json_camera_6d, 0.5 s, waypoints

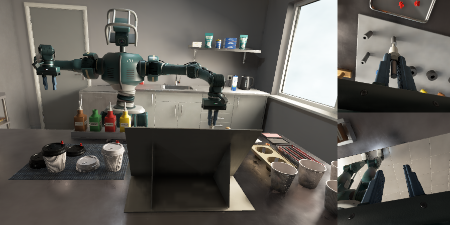R -691 -145 1146, -5 96 27, -100 -3 -8, 36. L 215 52 978, -5 96 27, -100 -3 -8, 14. Base. Camera 467, 5 -96 -27
{"right": {"position": [-0.691, -0.145, 1.146], "rotation": [0.068, 0.277, -0.958, -0.997, -0.027, -0.079], "gripper": 0.036}, "left": {"position": [0.215, 0.052, 0.978], "rotation": [0.072, 0.276, -0.958, -0.996, -0.025, -0.082], "gripper": 0.014}, "base": [0.000, 0.000, 0.000]}

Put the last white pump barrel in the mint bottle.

{"right": {"position": [-0.691, -0.145, 1.146], "rotation": [0.068, 0.277, -0.958, -0.997, -0.027, -0.079], "gripper": 0.036}, "left": {"position": [0.217, 0.015, 0.968], "rotation": [0.072, 0.276, -0.959, -0.996, -0.025, -0.083], "gripper": 0.000}, "base": [0.000, 0.000, 0.000]}
